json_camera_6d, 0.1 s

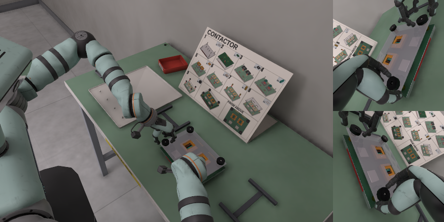R 90 209 825, 0 71 70, 48 -62 62, 21, tips 13 16 104, 13 63 105, 5 36 62. L -5 109 924, 0 71 70, -99 9 -8, 22, tips 13 -15 104, 13 -63 105, 6 -36 62. Base. Camera 1647, 0 -71 -70
{"right": {"position": [0.090, 0.209, 0.825], "rotation": [-0.876, -0.342, 0.341, 0.483, -0.616, 0.623], "gripper": 0.021, "thumb": [0.013, 0.016, 0.104], "index": [0.013, 0.063, 0.105], "middle": [0.005, 0.036, 0.062]}, "left": {"position": [-0.005, 0.109, 0.924], "rotation": [0.121, 0.698, -0.706, -0.993, 0.088, -0.083], "gripper": 0.022, "thumb": [0.013, -0.015, 0.104], "index": [0.013, -0.063, 0.105], "middle": [0.006, -0.036, 0.062]}, "base": [0.000, 0.000, 0.000]}

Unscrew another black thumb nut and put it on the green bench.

{"right": {"position": [0.090, 0.209, 0.825], "rotation": [-0.876, -0.342, 0.341, 0.483, -0.615, 0.623], "gripper": 0.021, "thumb": [0.013, 0.016, 0.104], "index": [0.013, 0.063, 0.105], "middle": [0.005, 0.037, 0.062]}, "left": {"position": [-0.005, 0.109, 0.924], "rotation": [-0.028, 0.703, -0.711, -1.000, -0.017, 0.022], "gripper": 0.022, "thumb": [0.013, -0.016, 0.104], "index": [0.013, -0.063, 0.105], "middle": [0.006, -0.036, 0.061]}, "base": [0.000, 0.000, 0.000]}
